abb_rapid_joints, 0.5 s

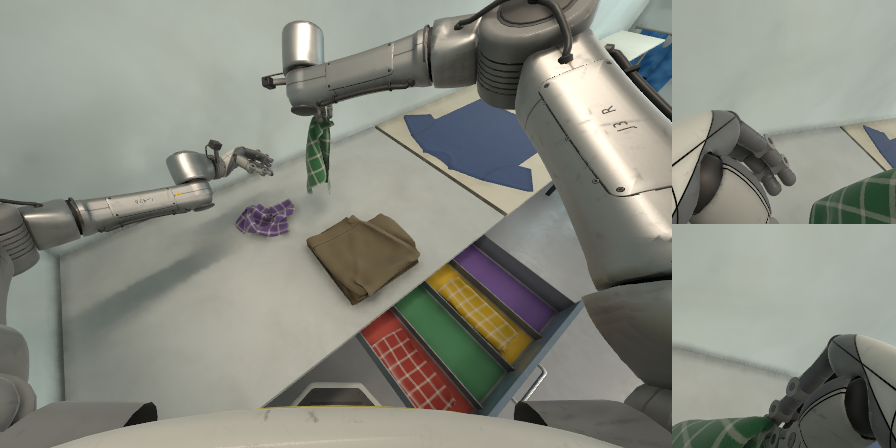R joints 102 24 -99 79 62 -68 84, 789 44 1193, 11 -16 -98, 99 1 11, 0, tips 17 42 135, 26 54 136, 7 54 135, -12 51 131. L joints 51 60 -74 90 33 -7 119, 761 213 1042, 15 -84 -52, -96 -24 11, 41, tips 14 -22 134, 25 -79 136, 7 -79 135, -11 -80 132. Torso joints 859. Base. Head 0 52. Camera 133 2 1551, 62 0 -79, 0 -100 0
T_ROB_R: MoveAbsJ [102.2,24.2,-98.7,79.0,61.7,-67.9,84.1], vmax, fine, tool0;
T_ROB_R: g_MoveTo 0.0;
T_ROB_R: Set_thumb [17.1,41.9,134.5];
T_ROB_R: Set_index [26.4,54.2,135.8];
T_ROB_R: Set_middle [6.8,54.5,135.2];
T_ROB_R: Set_ring [-11.5,51.1,130.9];
T_ROB_L: MoveAbsJ [51.3,59.9,-74.5,89.5,33.1,-6.8,118.9], vmax, fine, tool0;
T_ROB_L: g_MoveTo 41.0;
T_ROB_L: Set_thumb [13.8,-21.8,134.2];
T_ROB_L: Set_index [24.8,-78.9,135.5];
T_ROB_L: Set_middle [6.6,-79.2,135.0];
T_ROB_L: Set_ring [-11.2,-79.9,131.7];
Set_torso [858.8];
Set_base [0.0,0.0,0.0];
Set_head [-0.1,51.6];

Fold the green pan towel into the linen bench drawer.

T_ROB_R: MoveAbsJ [105.2,19.4,-103.0,76.1,63.4,-72.9,78.4], vmax, fine, tool0;
T_ROB_R: Set_thumb [19.1,62.2,126.6];
T_ROB_R: Set_index [21.5,41.4,130.5];
T_ROB_R: Set_middle [5.8,49.5,131.9];
T_ROB_R: Set_ring [-11.5,51.9,131.8];
T_ROB_L: MoveAbsJ [47.7,58.6,-70.3,90.5,30.4,-8.9,119.2], vmax, fine, tool0;
T_ROB_L: g_MoveTo 40.5;
T_ROB_L: Set_thumb [13.7,-21.9,134.2];
T_ROB_L: Set_middle [6.5,-78.6,135.5];
T_ROB_L: Set_ring [-11.3,-79.8,131.7];
Set_base [0.0,0.1,0.0];
